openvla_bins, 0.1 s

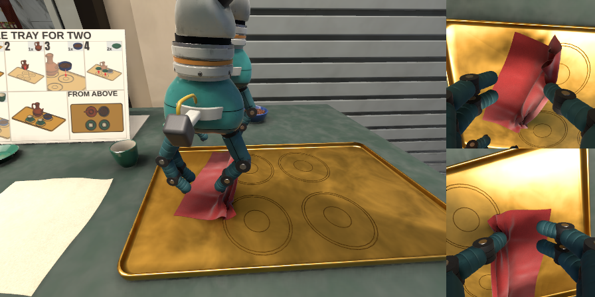R -27 48 269, -5 85 53, -99 -11 9, 32, tips 0 -24 144, 12 25 145, -12 25 145. L -5 -35 366, -6 85 53, 100 2 9, 50, tips 0 34 146, 12 -33 147, -12 -33 147. Base. Head 14 32. Camera 256, 0 -85 -53

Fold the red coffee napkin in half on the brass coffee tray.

125 133 132 128 136 131 60 128 124 131 128 130 130 128 131 130 130 129 129 129 129 127 101 128 128 128 128 128 128 128 128 128 128 128 128 128 128
